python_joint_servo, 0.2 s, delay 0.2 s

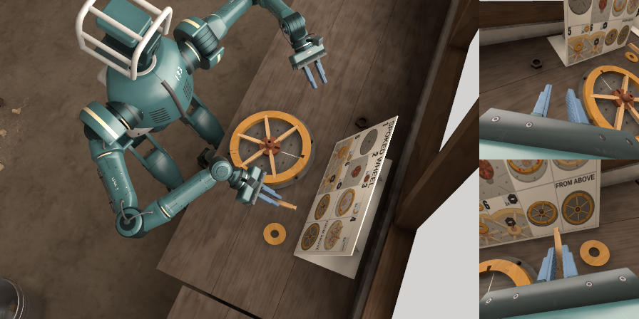R joints 78 29 -78 105 -143 68 60, 578 -23 890, 75 28 -60, 35 -94 0, 13. L joints 128 103 -114 126 -93 56 6, 434 380 937, 72 -26 -65, -34 -94 0, 28. Torso joints 254. Base. Camera 889 -318 2081, -37 25 -90, 74 66 -12
right.servo_j([1.361, 0.506, -1.364, 1.839, -2.492, 1.190, 1.041])
right.gripper.move(0.013)
left.servo_j([2.232, 1.801, -1.983, 2.196, -1.626, 0.979, 0.102])
left.gripper.move(0.028)
torso.move(0.254)
base.move(0.000, 0.000, 0.000)

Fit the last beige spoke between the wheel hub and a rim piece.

right.servo_j([1.363, 0.258, -1.411, 1.843, -2.609, 1.386, 1.232])
right.gripper.move(0.000)
left.servo_j([2.230, 1.803, -1.987, 2.197, -1.628, 0.974, 0.100])
torso.move(0.255)
